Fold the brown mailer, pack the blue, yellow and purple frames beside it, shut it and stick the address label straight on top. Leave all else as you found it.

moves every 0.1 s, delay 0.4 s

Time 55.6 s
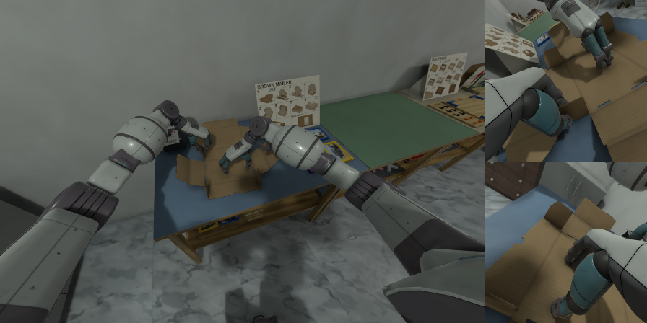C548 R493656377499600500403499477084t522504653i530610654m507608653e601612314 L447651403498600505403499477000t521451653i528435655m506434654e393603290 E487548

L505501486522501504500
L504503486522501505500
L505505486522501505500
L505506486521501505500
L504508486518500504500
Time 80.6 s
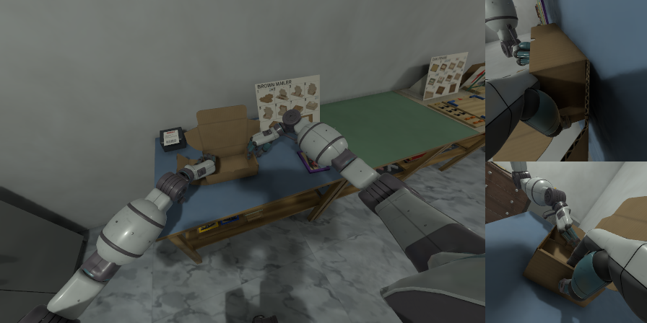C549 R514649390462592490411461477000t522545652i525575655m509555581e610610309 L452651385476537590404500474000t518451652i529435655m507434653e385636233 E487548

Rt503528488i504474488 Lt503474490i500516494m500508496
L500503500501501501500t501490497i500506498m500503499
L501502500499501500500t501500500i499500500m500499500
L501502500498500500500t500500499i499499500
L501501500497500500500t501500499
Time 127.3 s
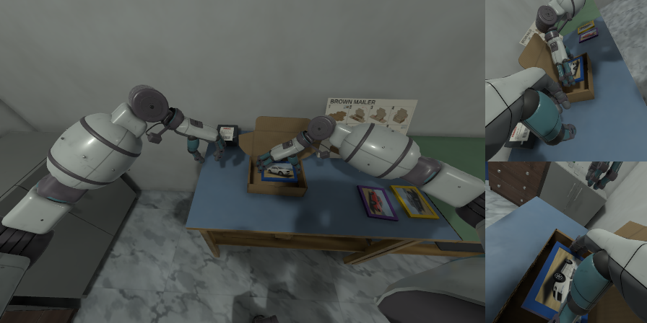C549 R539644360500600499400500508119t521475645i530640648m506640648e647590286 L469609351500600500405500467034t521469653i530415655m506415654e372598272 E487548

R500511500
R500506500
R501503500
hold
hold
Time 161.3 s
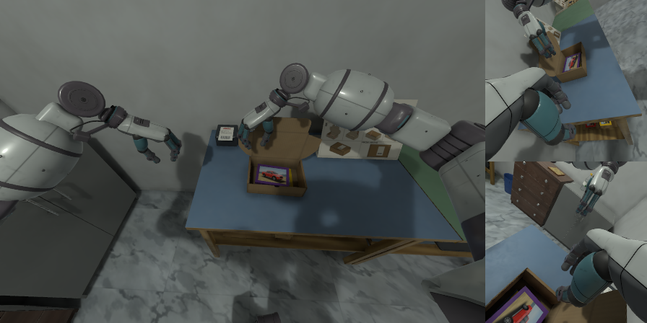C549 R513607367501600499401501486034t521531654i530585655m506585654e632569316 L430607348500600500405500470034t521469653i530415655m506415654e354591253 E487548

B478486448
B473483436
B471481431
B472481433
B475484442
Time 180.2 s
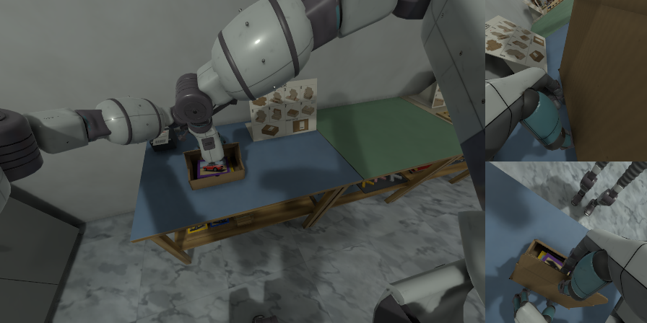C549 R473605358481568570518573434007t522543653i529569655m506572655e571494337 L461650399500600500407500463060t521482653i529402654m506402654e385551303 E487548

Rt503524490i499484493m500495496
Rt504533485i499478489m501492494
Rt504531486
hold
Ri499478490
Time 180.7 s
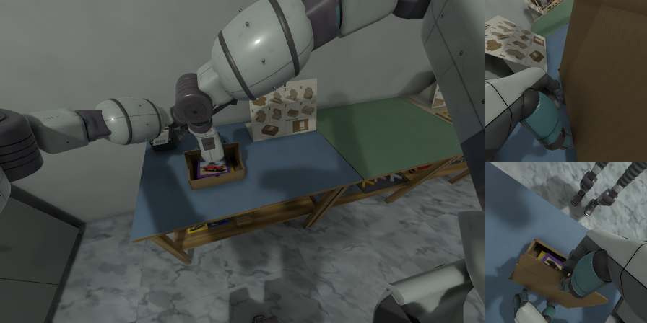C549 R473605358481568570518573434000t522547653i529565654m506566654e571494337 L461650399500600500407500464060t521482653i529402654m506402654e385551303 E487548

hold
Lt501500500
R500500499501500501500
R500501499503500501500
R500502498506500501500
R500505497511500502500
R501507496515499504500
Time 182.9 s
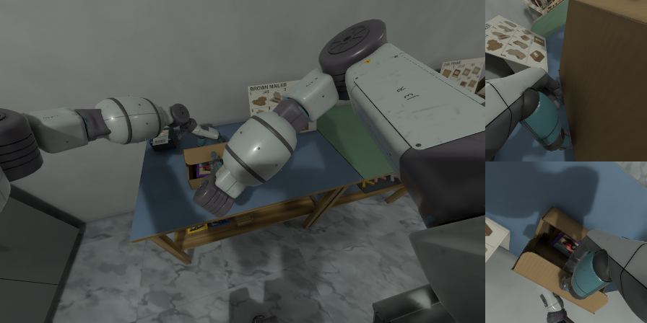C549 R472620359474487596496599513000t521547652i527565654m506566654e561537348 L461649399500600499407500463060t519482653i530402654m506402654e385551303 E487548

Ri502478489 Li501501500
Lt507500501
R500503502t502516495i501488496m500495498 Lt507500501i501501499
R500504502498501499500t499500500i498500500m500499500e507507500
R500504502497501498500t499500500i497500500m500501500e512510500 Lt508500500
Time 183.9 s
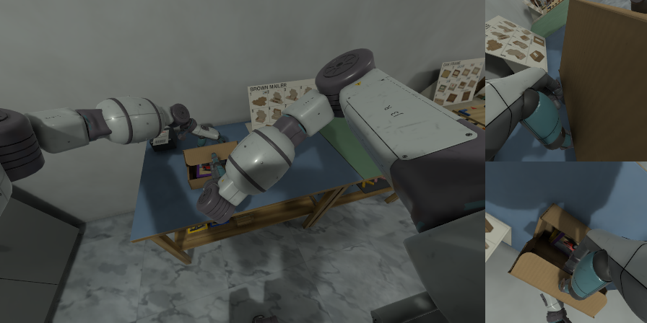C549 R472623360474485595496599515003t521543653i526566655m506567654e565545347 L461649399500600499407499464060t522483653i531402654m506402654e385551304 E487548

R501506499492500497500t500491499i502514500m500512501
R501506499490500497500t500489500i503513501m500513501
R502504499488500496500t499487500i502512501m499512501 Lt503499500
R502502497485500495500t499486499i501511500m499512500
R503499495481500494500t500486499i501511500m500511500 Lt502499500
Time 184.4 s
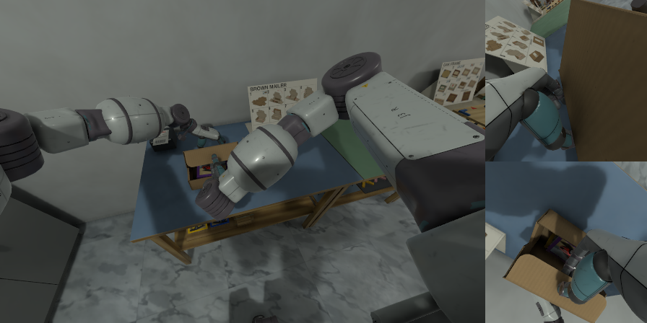C549 R472625358474495596498600504022t522534653i527577654m506576654e568545347 L461649399500600499407499464061t523483653i530402654m506402654e385551304 E487548

R503495492477501494500t500488499i501509500m500509500
R503489492474501493500m500506500
R503484492472501492500
R503479494471500492500t500501501e512467495 Lt502499500
R502474494471500492500t500503501 Lt501499500
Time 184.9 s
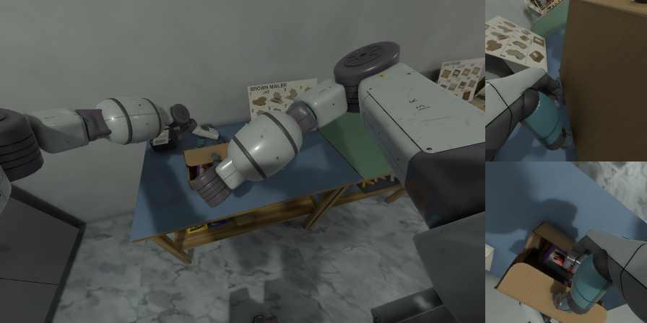C549 R473627355474524594506597477062t521512652i530595655m506594655e573538347 L461649399500600499407499464060t523483653i530402654m506402654e385551304 E487548

R501468498472501492500t500505501 Lt501499501
R499462502472501492500t501506501
R497458510472501493500t500506501
R495455518472501493500t500505500 Lt501498500
R492460526474500493500t500504500e483494502
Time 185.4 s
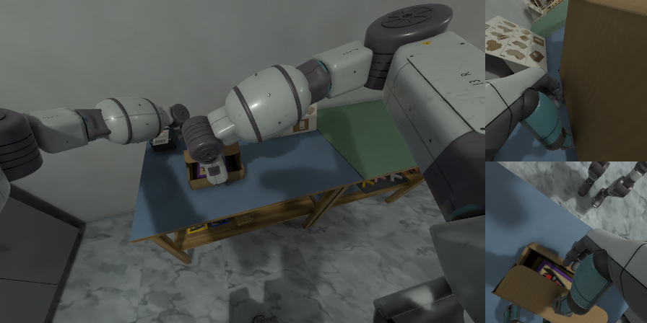C549 R475617351481566572518575436066t521511653i530597655m506598655e579523344 L461649399500600499407499464060t522483653i530402654m506402654e385551304 E487548

R489471534476500494500e471502505
R489483534481500495500e471506505 Lt500499499
R492493527487500497500e475509505
R496497516494500498500
R499500506
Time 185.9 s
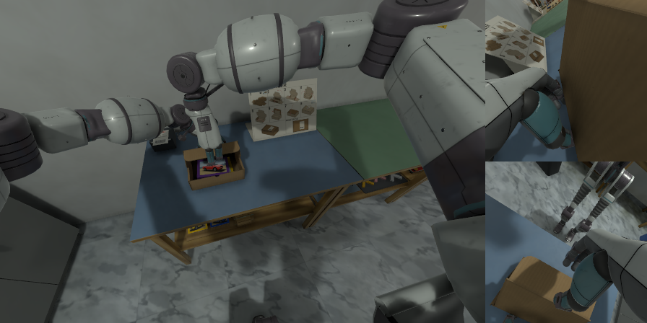C549 R472599359490593535525537410059t521518653i530597655m506598655e573520345 L461650399500600500407499464059t522482654i530402654m506402654e385551304 E487548

R500499501500500500500 Lt500501500
hold
hold
R500503499 Lt500501501
R500507498 L500500499
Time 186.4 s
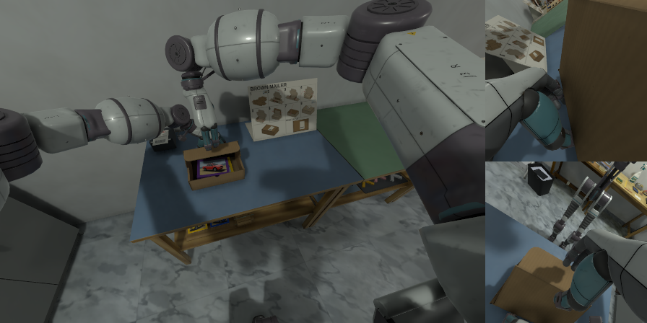C549 R471597366493597523526524406058t521518653i530597655m506598655e567522346 L461650399500600500407500463059t522481653i530402654m506402654e385551303 E487548

R501513497 L500500498t500501501
R501518496500499500500 L500500497500499500500
R500522497e499508501 Lt501501500
R500524498 L500501498
R500524500
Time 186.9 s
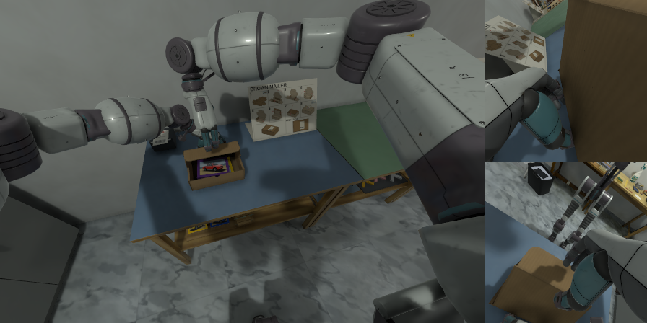C549 R471599365493597523526524406058t521518653i530597655m506598655e567524346 L461650398500600500407500463060t521482654i530402654m506402654e385551303 E487548

R499526502499500499500
R498525506497500499500
R498525507495500499500e488516502 Lt502501499
R497522509493500498500e484516502
R497520510492500497500m500498500e482514501 Li500500501
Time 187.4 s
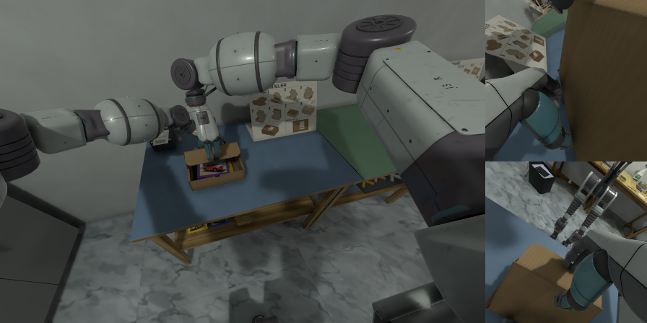C549 R470612365494597522527523406059t521518653i530597655m506598654e565530347 L461650398500600499407499463060t520482654i530402654m506402654e384551303 E487548

R498516509493500498500m500497500e484514501 Lt503501500
R498510507496500499500
R499505504498500499500m500497500 L500500499
Rm500497500
Rm500496500
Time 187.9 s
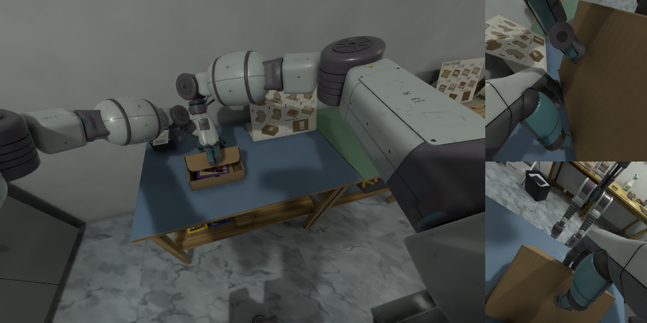C549 R470621368497599510527510404060t521518653i530598655m506599655e558538348 L461650398500600499407499463060t521482653i530401655m506402654e385551303 E487548

Ri499498500 Lt503502501i500500499
hold
R500502501m501496499 Li501500499
R499503501499500500500i500498500
R499507500
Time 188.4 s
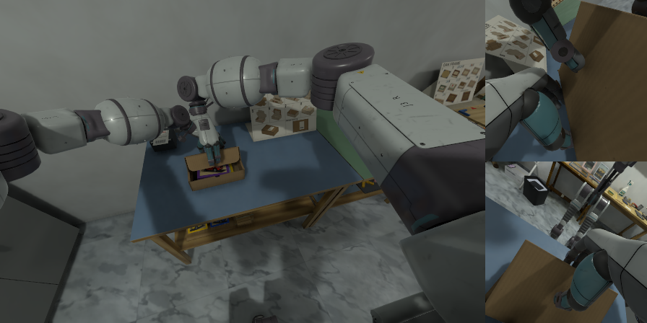C549 R469623369498600507528508404059t521518653i530598655m506598655e556540348 L461650398500600499407500463060t521482653i530402655m506402654e384551303 E487548

R499511499501500500500
R501516496506500501500m500498500
R502517492511500503500 Li500499501
R503517490513500504500e519494500
R503515490512500504500
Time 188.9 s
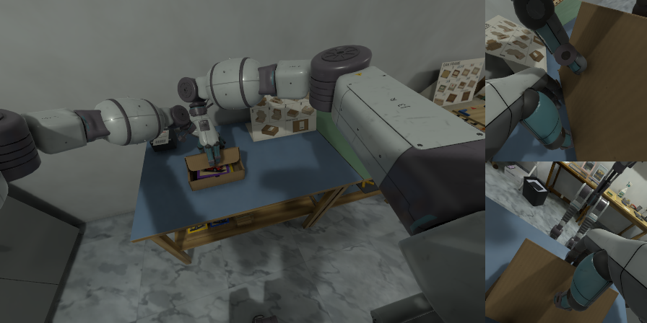C549 R469625368498600506528507404058t521518653i530597655m506597654e556541348 L461650398500600499407499463060t521482653i530402654m506402654e384551303 E487548

R503514490507500503500
R502512490500500500500i501499500m499499501
R502511492492500498500t500503500
R501510494486500496500t500504500
R501511497483500495500t500510500i499496500m500497499 Lt502500500i500501500
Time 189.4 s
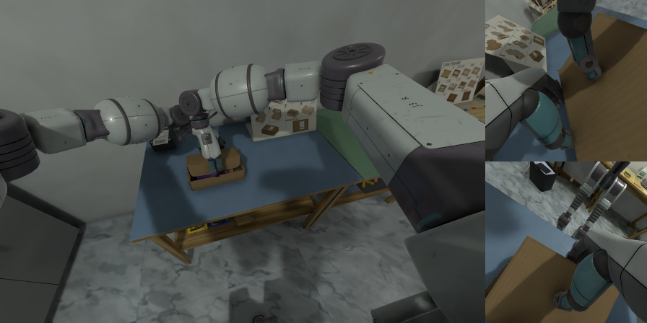C549 R470632364493597524527525407060t521516653i529597655m506597654e563540348 L461650398500600499407499463061t521483653i530401655m506402654e384551303 E487548

R500510499482500495500i499496500e478519499
R500509499484500495500t501511500i499495500m500498499e477517499
R499507500488500496500t501511499i500496499e483513498 Lt500499500
R499505499493500498500t500499500i500504500m500502500
R500503499497500499500t499496500
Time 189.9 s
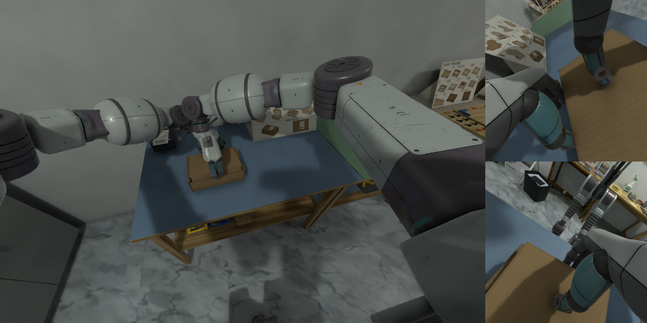C549 R471637361499600500528500404056t521518653i530594655m505596654e558548348 L461650398500600499407499463061t523483654i530402655m506402654e384551303 E487548

Rt499495500 Lt499499499
Rt499495500
hold
Rt499496500
Rt499495500
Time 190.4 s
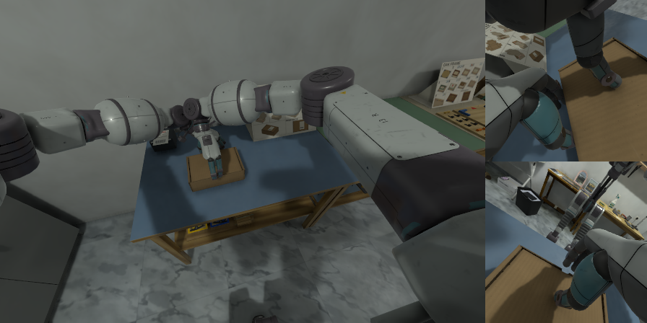C549 R471638361502600493528492404056t522521653i530597655m505597654e553551348 L461650398500600500407500463060t522483653i530402655m506402654e384551303 E487548

Rt499499501i500498500m500498500
R500501501t500504501i500494500m500495500 L499499502t500501501
R500499501t500508501i500491500m500492500 L498496504
R500493500t500511500i500490500m500490500 L497489506500499500500
R501485499t500510500i500494500m500495500 L497481507e499489500
R504473497t500504500i500495500m500495500 L497469506e498481500
R508466496t500499500i500498500m500499500e513480501 L496460502e495476497
R514464495t500505499i500494499m500497500e519477500 L492455495500501500500e488473492
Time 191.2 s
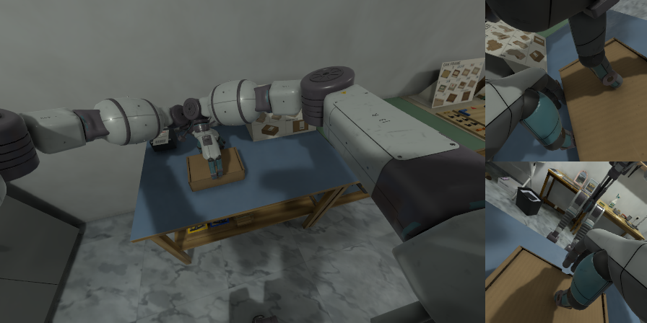C549 R471638360502600492528492404045t522525654i529590655m505591654e553551347 L461649398500600500407500463061t521483653i530402655m506402654e384550303 E487548

R519466494t500502500i500499500m500499500e523479500 L485457488500503500500e481474486
R523472494t500504499i500498499e527484499 L478465479500504500500e474480480
R525477495t500499500i500502500m500499500e528487498 L473473475499505499500e472485476
R520484496 L476481478499504499500e477490479
R514490497 L484489485499503500500
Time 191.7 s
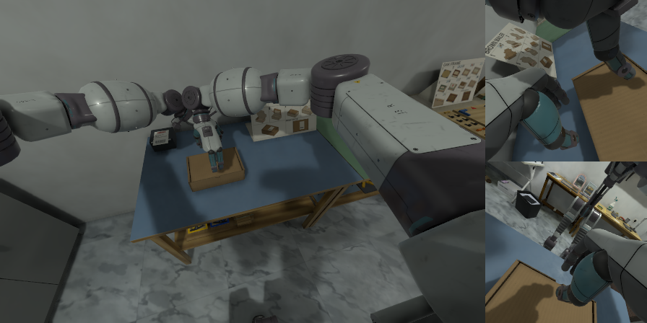C549 R475623359502600492528492404030t522533653i529582654m505585654e561542348 L458631399500600500407500463060t521483654i530402655m506402654e379538300 E487548

L493496493
R503499501
hold
L500501500
hold
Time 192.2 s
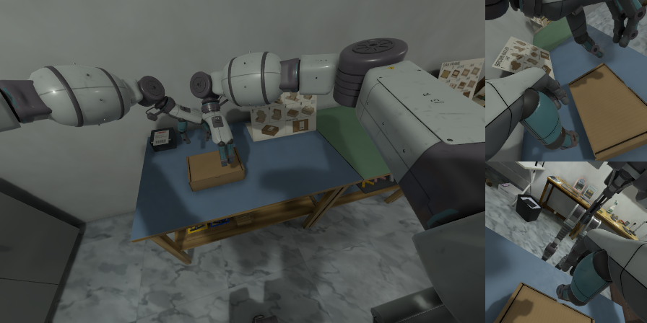C549 R485614357502600492528492404030t522533653i529583654m506583654e571537347 L448620390500600501405500469061t521483654i530402655m506402654e370533292 E487548

Li500498500m500501500
Lt500507501i498490501m500511496
Lt500518501i495482501m501532476
Lt500523500i493475499m502540454
Lt500522498i493479497m502529449
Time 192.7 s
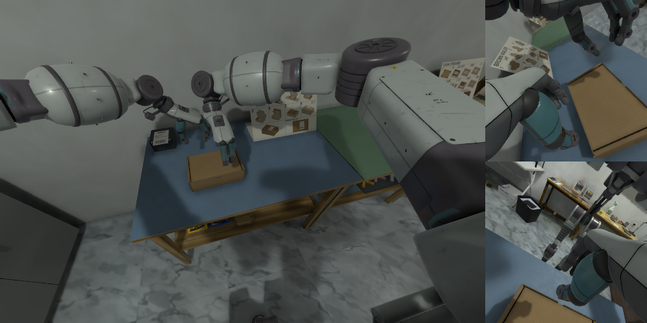C549 R485614357502600492528492404030t522533653i529583654m506583654e571537347 L447620389500600500405500469061t521483654i530402655m506402654e370533291 E487548

Lt500514497i496488497m502512464
Lt500507498m501503487
Lt500503499m500500494
hold
hold
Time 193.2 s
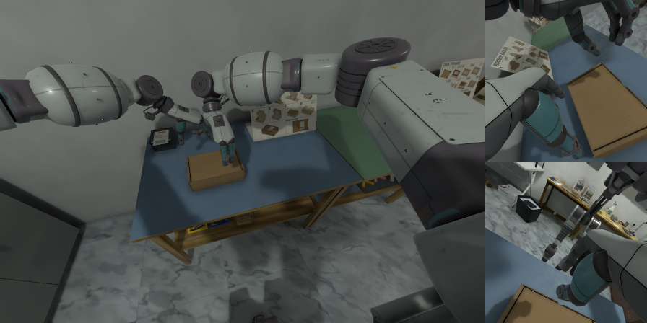C549 R485614357502600492528492404030t522533653i529583654m506583654e571537347 L447620389500600500405500469080t521509653i522373654m508445603e370533291 E487548

R500501502500502500500 L496500501502503502500t500494501i500502500
R501501504500505500500 L491501501504508505500t500490501i500505501
R502501507500510500500 L482502501507514510500t500488501i500507501
R503502510501515499500 L476503502509520514500t500489500i500506499e501492500
R504503513501518499500e513500498 L470503502511524516500t500490500i500506498e500489499
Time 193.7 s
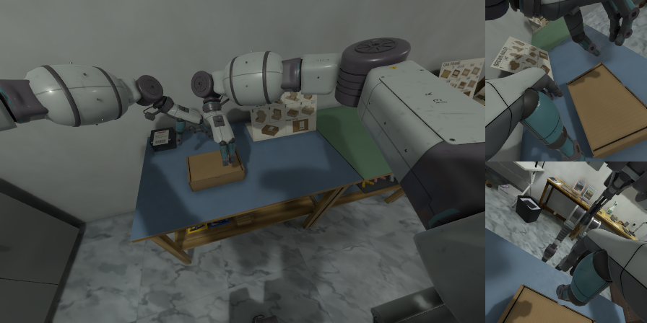C549 R485614357502600492528492404030t522533653i529583654m506583654e571537347 L447620389500600500405500469084t521513652i522372653m508445593e370533291 E487548

R504502514501519500500e515500498 L468503502512525518500t500490500e499488497
R504502515501520500500e517500497 L466504501513526519500t500489500i500505499e497489495
R504503514502520500500 L466504501513526519500t500488500i500507500e495490494
R505503514502519500500 L466505501512526519500t500489500i500510500e493490491
R504502514502519500500 L465504502512526519500t500490500i500511500e492491490
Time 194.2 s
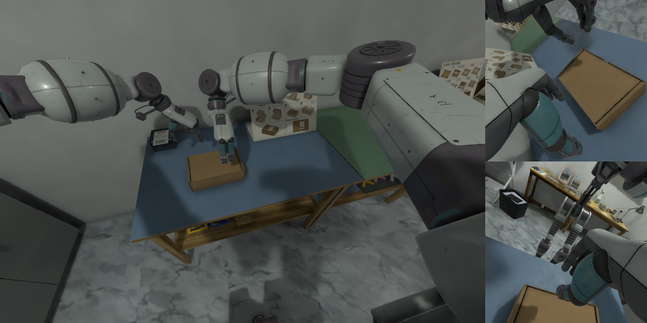C549 R487615361502600492505492400030t522533653i529583654m506583654e576538346 L435621391482597518402482498059t522496653i522387655m508445593e369529290 E487548

R504502514501520500500 L465505502513526519500t500491500i500511500e490492488
R504503514501520500500 L464506501513526518500t500492500i500511500e487495485
R504504513501519500500 L464506501513526518500t500492500i500511500e486494483
R503502514502519500500 L464506502513525519500t500492500i501511500
R503502514502519500500 L467512502514522518500t500495500
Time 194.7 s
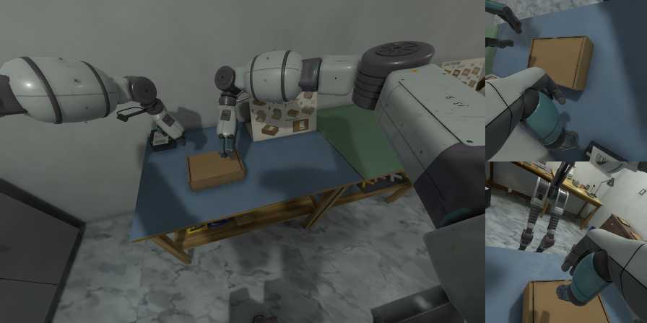C549 R488616369501600494471495404030t522533653i529583654m506583654e584538344 L417622393468580551421448532037t522480653i522400654m508445593e365525286 E487548

R504503514502520500500 L472522502515519516500t501494499i501507499m500500499e484516483
R504503513501520500500 L482534503517512512500t500501500i500499500m500500501e485533486
R504502514501520500500 L491542503518506509500t500499500i500501500m500500501
R503502515502519501500e516496494 L498537503515502505500t500498500i500502500
R504502515502519501500e516495494 L500525501511501502500t501484496i502515496m500500497
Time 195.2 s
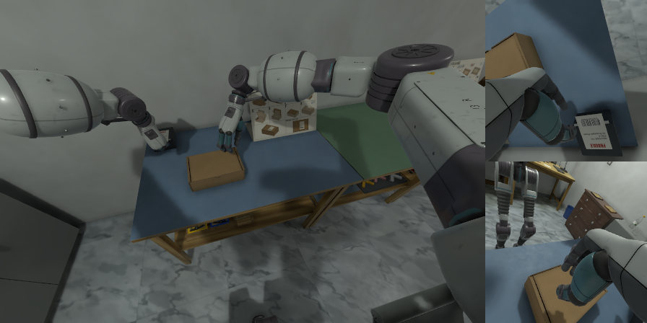C549 R490618377500600496437497422030t522533653i529583654m506583654e592539342 L399627396476552582463417542017t522468653i523416654m508445592e357526277 E487548

R505502513502519500500e515495494 L501512500t500499500i500500501m500500499
R505504512501519500500e514497494 L501506498502499500500t499500500i500498501
R504502513502519500500 Lt501492499i501506499m500500499
R503503512502517500500 Lt500503501i500499500m500500501
R502503508501512500500 Lt500497500i500504500m500501500
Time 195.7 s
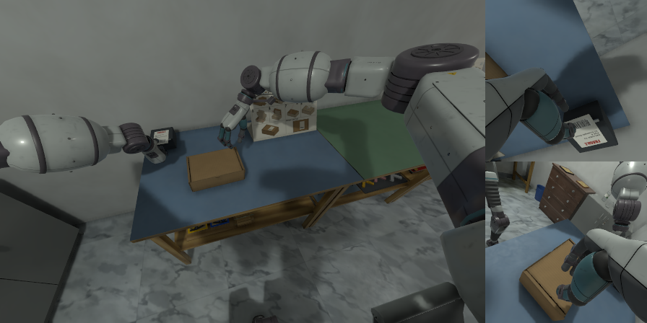C549 R492618383499600498416498445030t522533653i529583654m506583654e600537339 L396640398478532592473407525005t522460651i524424652m508446592e354540274 E487548

R502501506501508500500 Lt499508502i498494502m500500502
hold
hold
hold
Li500499500
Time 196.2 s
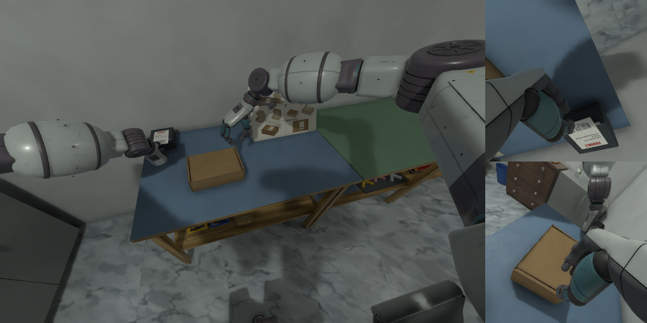C549 R494620389500600499405500470030t522533653i529583654m506583654e604536337 L396641398477531592473407524006t522461652i524423654m508446592e354541275 E487548

hold
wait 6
L499500502
L498501505500499500500
L497502509500498500500
L497503512500498500500
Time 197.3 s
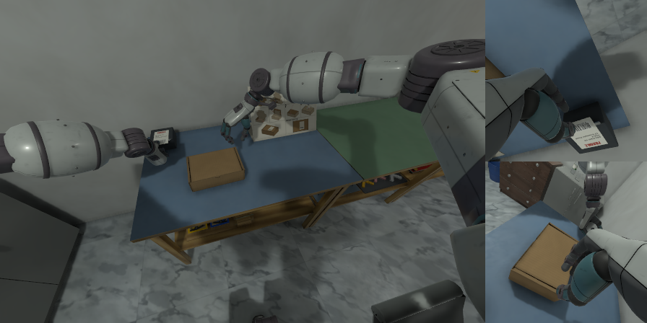C549 R494620389500600500404500472030t522533653i529583654m506583654e605536337 L396641398477531592472407524013t521466654i523419655m508446593e355541275 E487548

L496502513
L497501512500499500500
L497500511
L497500510
L497500507
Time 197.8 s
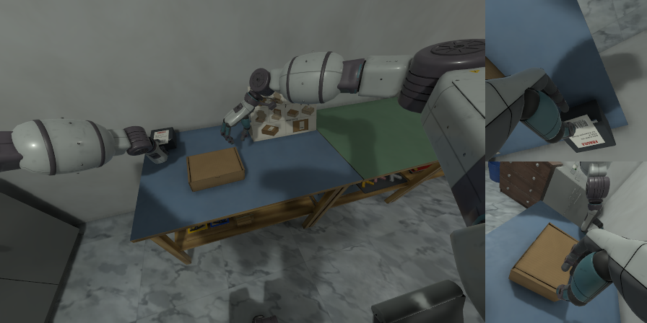C549 R494620389500600500404500472030t522533653i529583654m506583654e605536337 L395642402475531592472407524013t521466654i523419655m508446593e357542277 E487548

L499501504
L500501502
hold
hold
hold
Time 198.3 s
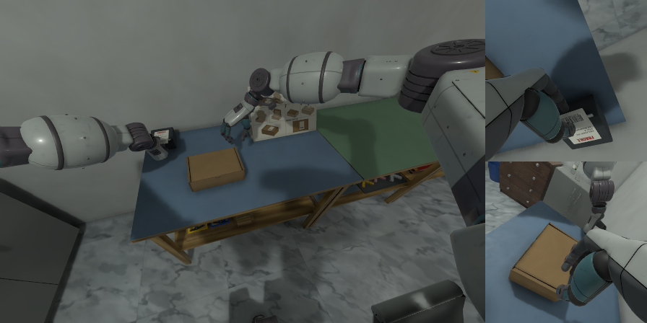C549 R494620389500600500404500472030t522533653i529583654m506583654e605536337 L393642406474531591472407524013t521466654i523419655m508446593e359542280 E487548

Lt500495500i500504500
Lt500494500i500505500
Lt500494500i501506500
Lt500494500i501506500
Lt500495500i501506500
Lt500495500i501506500
Lt500495500i501506500
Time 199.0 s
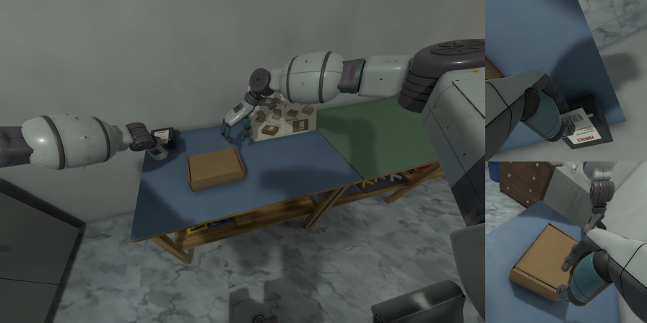C549 R494620389500600500404500472030t522533653i529583654m506583654e605536337 L393642407474531591472407524007t521461654i523422655m508446593e359542280 E487548

Lt500495500i501506500
Lt500494500i500505500
Lt500495498i500505498m500500499
Lt502484494i503517493m500500497
Lt503472488i505527487m500501496
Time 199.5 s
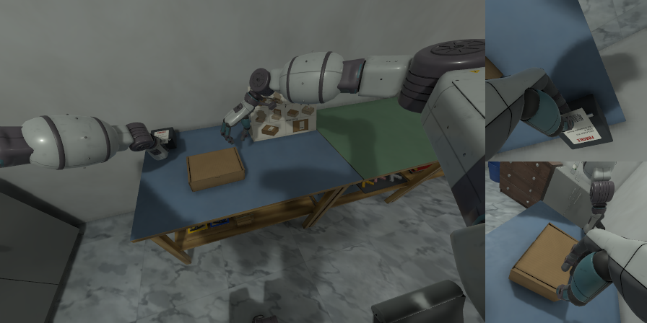C549 R494620389500600500404500472030t522533653i529583654m506583654e605536337 L393642407474531591472407524000t522453654i525431655m508446593e359542280 E487548

Lt505465484i506529485m500500496
Li505527485m500500496
Lt505464484i506532484m500500496
L500500499m500500496
L500499499m500500496
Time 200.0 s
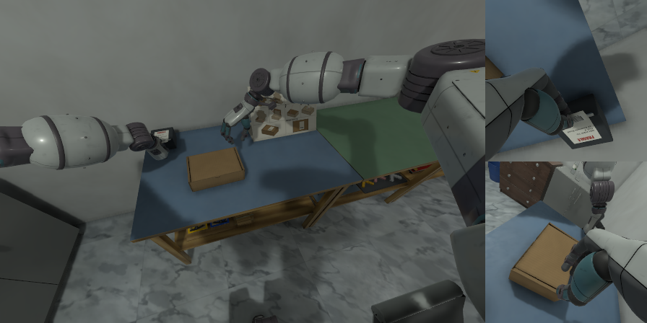C549 R494620389500600500404500472030t522533653i529583654m506583654e605536337 L393642407474531591472407524000t521451653i526437655m508446590e359542280 E487548

L500499499
L501497498i507534483m500500496
L501494496
L502491493
L502489492m500499498
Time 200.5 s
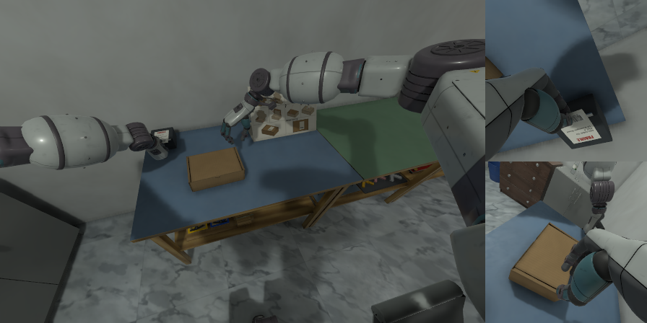C549 R494620389500600500404500472030t522533653i529583654m506583654e605536337 L393642407474531592472407523000t521449653i525436655m508446583e359542280 E487548

L502487492
L502484493
L503480493
L505476492e496484494
L513476490
